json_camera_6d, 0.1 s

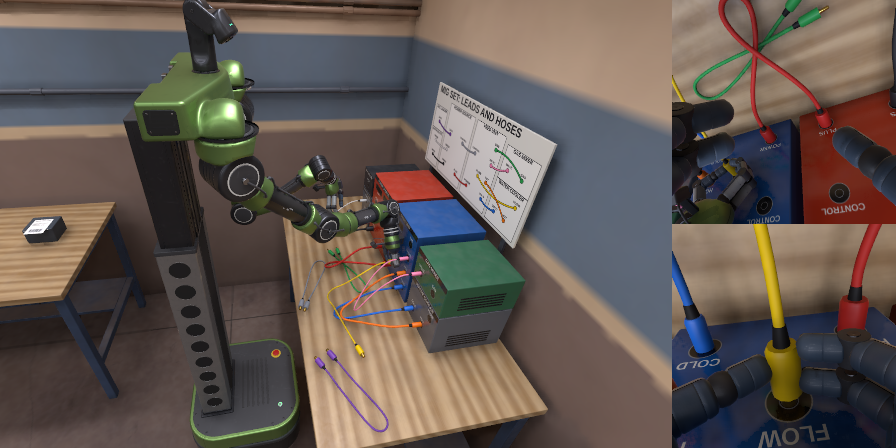R 226 159 1461, 7 77 64, -20 -62 76, 13, tips 0 -15 128, 12 15 130, -12 15 130. L 11 -59 1512, 22 85 47, 31 -52 79, 60, tips 0 39 137, 12 -38 138, -12 -38 138. Base. Camera 1061, 4 -83 -56
{"right": {"position": [0.226, 0.159, 1.461], "rotation": [-0.977, 0.179, -0.115, -0.203, -0.617, 0.761], "gripper": 0.013, "thumb": [0.000, -0.015, 0.128], "index": [0.012, 0.015, 0.130], "middle": [-0.012, 0.015, 0.130]}, "left": {"position": [0.011, -0.059, 1.512], "rotation": [-0.925, 0.030, 0.378, 0.308, -0.523, 0.795], "gripper": 0.060, "thumb": [0.000, 0.039, 0.137], "index": [0.012, -0.038, 0.138], "middle": [-0.012, -0.038, 0.138]}, "base": [0.000, 0.000, 0.000]}

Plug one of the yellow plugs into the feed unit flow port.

{"right": {"position": [0.229, 0.158, 1.462], "rotation": [-0.977, 0.179, -0.114, -0.202, -0.617, 0.760], "gripper": 0.000, "thumb": [0.000, -0.006, 0.123], "index": [0.012, 0.007, 0.126], "middle": [-0.012, 0.008, 0.127]}, "left": {"position": [0.011, -0.059, 1.512], "rotation": [-0.925, 0.030, 0.378, 0.308, -0.523, 0.795], "gripper": 0.060, "thumb": [0.000, 0.038, 0.137], "index": [0.012, -0.037, 0.138], "middle": [-0.012, -0.037, 0.138]}, "base": [0.000, 0.000, 0.000]}
